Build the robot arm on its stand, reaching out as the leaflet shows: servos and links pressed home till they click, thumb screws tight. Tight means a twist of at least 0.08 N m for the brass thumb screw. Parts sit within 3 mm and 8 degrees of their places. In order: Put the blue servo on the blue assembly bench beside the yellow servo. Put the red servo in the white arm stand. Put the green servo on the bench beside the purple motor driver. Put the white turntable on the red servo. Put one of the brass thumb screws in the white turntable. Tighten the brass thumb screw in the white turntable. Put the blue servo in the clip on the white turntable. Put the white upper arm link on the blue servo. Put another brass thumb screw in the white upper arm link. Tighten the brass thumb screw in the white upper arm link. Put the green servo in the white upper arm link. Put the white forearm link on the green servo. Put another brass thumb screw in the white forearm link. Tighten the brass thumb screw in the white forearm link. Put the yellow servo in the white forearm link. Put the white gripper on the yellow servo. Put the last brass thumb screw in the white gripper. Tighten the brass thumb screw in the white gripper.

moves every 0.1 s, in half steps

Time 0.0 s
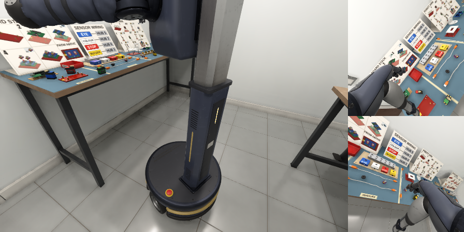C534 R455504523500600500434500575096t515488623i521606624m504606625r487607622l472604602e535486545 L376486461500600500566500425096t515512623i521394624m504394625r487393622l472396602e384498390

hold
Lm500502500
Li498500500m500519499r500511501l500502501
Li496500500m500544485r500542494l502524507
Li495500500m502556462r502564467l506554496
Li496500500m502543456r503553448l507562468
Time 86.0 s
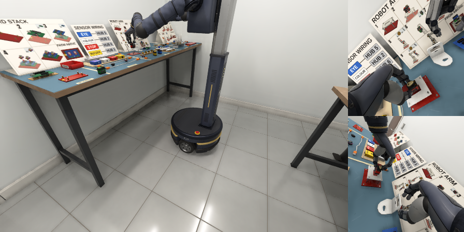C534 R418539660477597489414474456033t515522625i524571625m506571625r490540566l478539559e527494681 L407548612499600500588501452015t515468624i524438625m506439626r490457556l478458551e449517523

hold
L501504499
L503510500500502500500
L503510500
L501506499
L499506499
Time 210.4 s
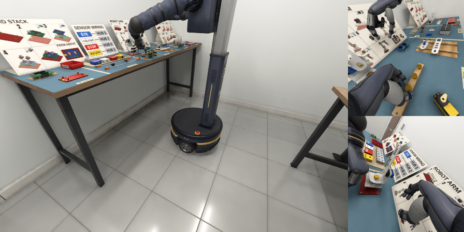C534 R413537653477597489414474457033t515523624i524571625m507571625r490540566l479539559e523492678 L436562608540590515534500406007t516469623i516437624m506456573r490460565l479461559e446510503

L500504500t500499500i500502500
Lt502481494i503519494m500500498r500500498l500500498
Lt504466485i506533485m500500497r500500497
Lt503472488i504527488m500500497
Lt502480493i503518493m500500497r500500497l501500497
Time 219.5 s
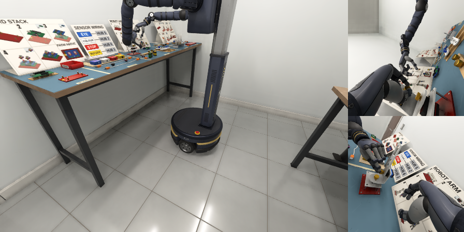C534 R414537653477597489414474457033t515523624i524571625m507571625r490540566l479539559e523492679 L410543613472550582467575443000t516464624i516443624m507456567r490459559l479459554e438476516

L494498497t499501500i499497500m500501503
Lt499500501m500501503r500501503l500501502
Li499499501
L496498502m500500502l501500502
Lr500500501
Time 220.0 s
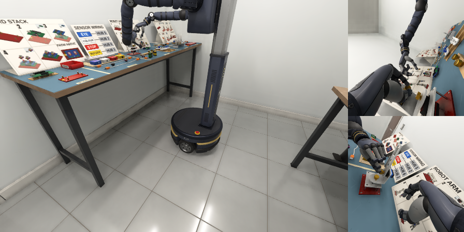C534 R414537653477597489414474457033t515523624i524571625m507571625r490540566l479539559e523492679 L410543612472550582467575442000t516465624i516442625m507457571r490460563l479461557e438476516

L499500504503490503500
L500500508505480510500r500500501e501528466
L502500507501474520500i499498500m499500501e503536452
L502502507493474532500t499501500i499496501r500500501e506536452
L502500510481478539500t500498500i500498501e508534456
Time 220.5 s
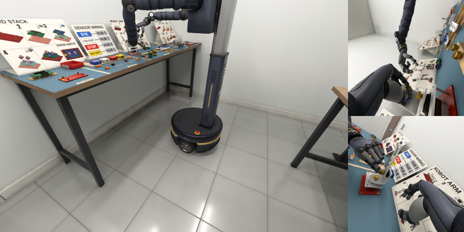C534 R414537653477597489414474457033t515523624i524571625m507571625r490540566l479539559e523492678 L410543613451545575466569436001t516466625i516443624m506457572r490459564l479460558e439482507

L501498511467482546500l500500501e508520459
L499498510457486547500m500500501e502494483
L499500510449492548500t499501499i499495501e495458512
Re500498500 L499498513443498545500e491418551
L501500514438502541500e496380588
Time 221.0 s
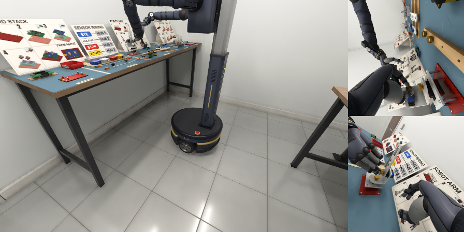C534 R414537653477597489414474457033t515523624i524571625m507571625r490540566l479539559e523492678 L411543614425544550454519413001t516466624i517444624m506457573r490459564l479460559e438475507

L501500511435502539500
L496498507434500537500e527382622
L496498504435498536500e530422598
L497498506438500536500t497495500i500503500e528454582
L499500504437500534500t497496500e533466586
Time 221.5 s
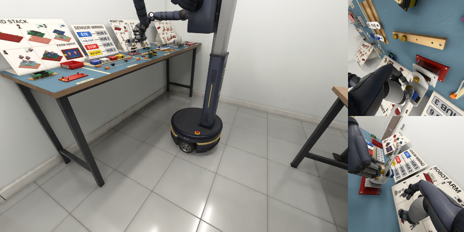C534 R414537653477597489414474457033t515523624i524571625m507571625r490540566l479539559e523492678 L411543614410536523460446426003t518466624i516439626m506457573r490459564l479460559e444450534

L500502506432500536500e539474594
L500502506445500528500e531490574
L499500504474500514500
L497498503e499506501
L496498502
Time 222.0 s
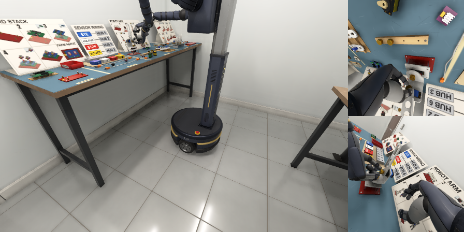C534 R413537653477597489414474457033t515523624i524571625m507571625r490540566l479539559e523492678 L411543614405527513470421447001t517465625i515439626m506457573r490459564l479460559e449448547

hold
hold
hold
Le491510489
Le476532467
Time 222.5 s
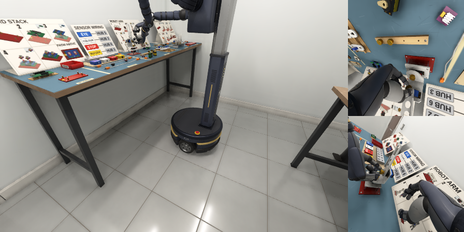C534 R414537653477597489414474457033t515523624i524571625m507571625r490540566l479539559e523492678 L411543614405527513471421447001t517464624i515439626m506457573r490459564l479460559e448449546

Le468548452
Le468560449
Le472562450
Le478564456
Le482568460
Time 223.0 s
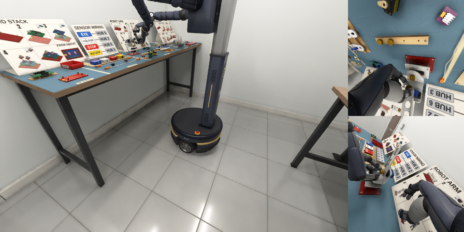C534 R413537653477597489414474457033t515523624i524571625m507571625r490540566l479539559e523492678 L411543614405527513470421447001t517464624i515440626m506457573r490459564l479460559e440464533

Le487568461
Re500500500 Le491572465
Le496564469
hold
hold
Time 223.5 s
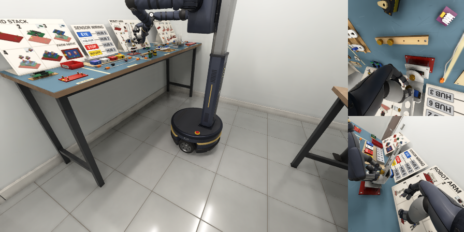C534 R413537653477597489414474457033t515523624i524571625m507571625r490540566l479539559e523492679 L411543614405527513470421447001t517464624i516440626m506457573r490459564l479460559e438480526

hold
hold
Lt498501500i500500499r500500501
Lt498506500i500496499m500500501
Lt498510500i500492499r500500501l500501501
Lt498510500
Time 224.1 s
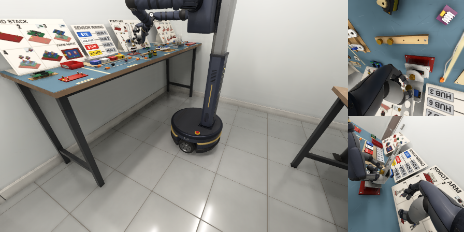C534 R413537653477597489414474457033t515523624i524571625m507571625r490540566l479539559e523492679 L411543615404526513471421447010t516471624i516435625m506457574r490459565l479461559e438480526

Lt498508500i499494500
Lt499503500i499498500
hold
Lt500499500
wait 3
L494500500543500477500i500499500
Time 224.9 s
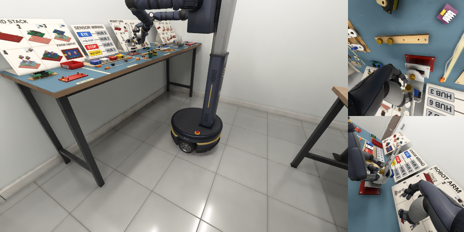C534 R413537653477597489414474457033t515523624i524571625m507571625r490540566l479539559e523492679 L411543616405528515468424443015t515475624i515432625m506457574r490459566l479461560e438480526

L489498498584500455500i500501500
L487496488598500448500
L491496489598500448500i500501500
L497498492587500455500
L497500494575500462500
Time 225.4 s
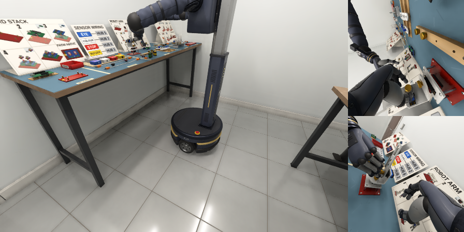C534 R413537653477597489414474457033t515523624i524571625m507571625r490540566l479539559e523492679 L409543615423543547453511412015t515475624i515432625m506457574r490459566l479461560e446505496

L498502496569502465500t500497500i500502500
L495504493572500462500t500495500i500504500
L494504489579498458500t500499500
L494506489566498466500i500504500e584592530
R500500500 L497506494533498484500t501496499e542540519
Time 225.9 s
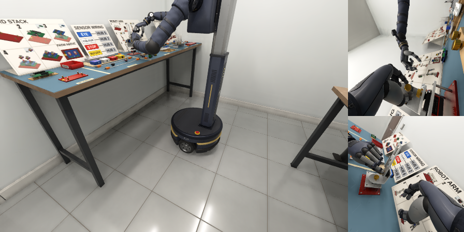C534 R413537653477597489414474457033t515523624i524571625m507571625r490540566l479539559e523492678 L409543614436531570467571438011t515473624i515436625m506457574r490459566l479461560e468537496

L500500503493498507500t502485496i502512496m500500498r500500499l500499498
R501500501 L502496507450500528500t503474491i504522491m500500497r500500497l501500497
L502494507424500542500t503472489i505526488m500500497l501500497
L503494506420500544500t502475490i503521491m500500497r500500497l501499497e400366491
R501500501 L502494504421500542500t501473489i503522490m500500497r500500497l501500497e417376517
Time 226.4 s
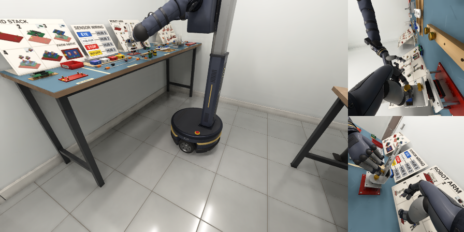C534 R413537653477597489414474457033t515523624i524571625m507571625r490540566l479539559e523492679 L409544615424542550454519413004t517468624i516440624m506456570r490460562l479460556e453518493

L503496506416502545500t500474489i504521491m500500497l500500498e431388543
L505500507406502550500t500476491i502520492m500500497r500500497l500500498
L506504508399502552500t503476491i497522490m500500497l500500498
L506504511399500552500t506476490i498524488m500500497r500499497l500499498
L505502510421500539500t503488496i499513495m500500499r500500499l500500499
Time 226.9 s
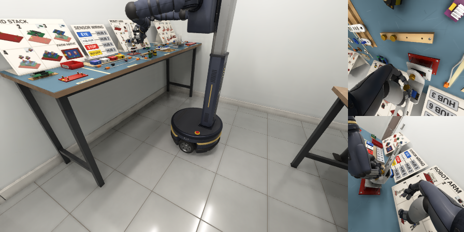C534 R413537653477597489414474457033t515523624i524571625m507571625r490540566l479539559e523492679 L409544614407531518465433435003t514466623i515439624m506456566r490460559l479460553e439492516

L503498508463500517500t499499499i507501500m500500502r500500501l500500501
L503496503514500491500t497500499i506499500m500500502
L501496499565500464500t497501499i504498500r500500502
L498496496592500449500
L497496494601500445500t499500500m500500501l500500501
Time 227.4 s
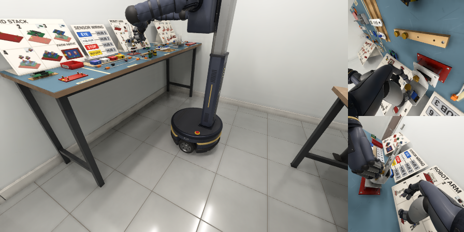C534 R413537653477597489414474457033t515523624i524571625m507571625r490540566l479539559e523492679 L409543615414541530455467417007t513469623i522437625m506456567r491460560l479460554e441497507

L497498494598500448500i500499500
L497502494591502450500i500500501
L497504494588502453500t502503502i495498501m500500506r499500506l500501505
R499500499 L497506492592500451500i492498500
L497510489590498452500t503502501i494501500
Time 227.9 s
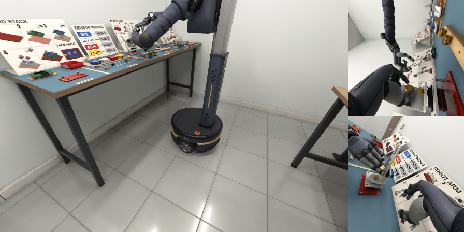C534 R413537653477597489414474457033t515523624i524571625m507571625r490540566l479539559e523492678 L409543615432537563459553425012t514473625i518435626m506457573r490460565l478461558e460527493

L497510492555496472500t501497500i497499500
L499506499510498498500t502482495i502514496m500500499r500500499l501499499
L502498507457500526500t503469489i504527489m500500497r500500497l501499497
L503496511419500545500t504468486i505530486
L505496510408500549500t503472488i502526488m500500497r500500497l501500497e405376498
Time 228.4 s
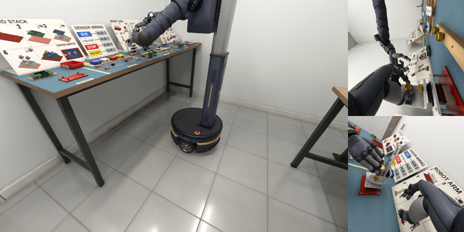C534 R413537652477597489414474457033t515523624i524571625m507571625r490540566l479539559e523492678 L409543614427540556455534417003t514466623i520439625m506457571r490460563l479460557e458525493

R502500504 L506500511408500549500t505474489i498523489m500500497r500500497l501500498e414376527
L505500510403502550500t506476490i501522490m500500497l500500498e426382558
L506504508399502552500t506478492i499519492m500500497r500500497l500500498
L506508508398502553500t506481493i497518492m500500497l500500498
L503506508403500550500t505484495i501514495
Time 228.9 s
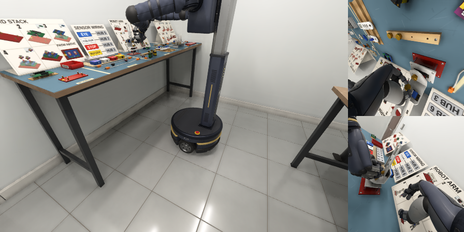C534 R413537653477597489414474457033t515523624i524571625m507571625r490540566l479539559e523492678 L409543615409534523461443428004t515467624i516439624m506456567r490460560l479461554e441497511

L503502506436500532500t500493498i502505499m500500501r500500501l501500500
L501500501t498499499i503499500l500500501
R498500496 L499500499497498500500t497501499i502498500
Lt497502499i501497500l500500501
L501502501i501498500
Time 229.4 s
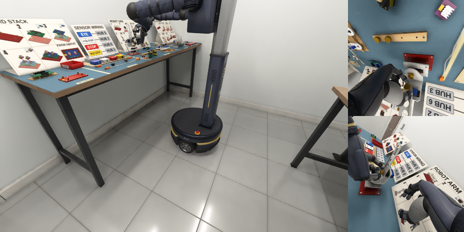C534 R413537653477597489414474457033t515523624i524571625m507571625r490540566l479539559e523492678 L409543615404526513471420447008t514469623i518435625m506456568r490460561l478460555e440492522

R501500501
R503500503 Lt500503500i500499500m500500502r500500501l500500501
R501498501 L501500501t501503501i499500500m500500503r500500502l500500502
L500498500519500488500t501503501i498500500
L498498496559500467500t501502501i498499500m500500503r500500502
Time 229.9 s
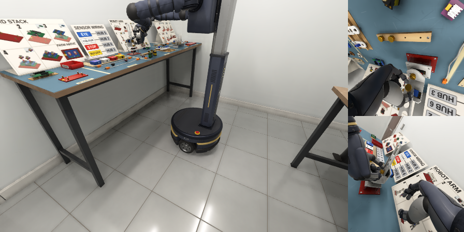C534 R413537653477597489414474457033t515523624i524571625m507571625r490540566l479539559e523492679 L409543616406531517466430438013t514473624i517434625m506457571r490460563l478461556e440493520

L497496492590500452500m500500503r500500502l501500502
L497494489599500447500i499498500r500500502
L495496490602500447500i499499500m500500502r500500502
L495500493601500448500t501500500r500500502l500500502
L497502494598500448500t501495500i499503500
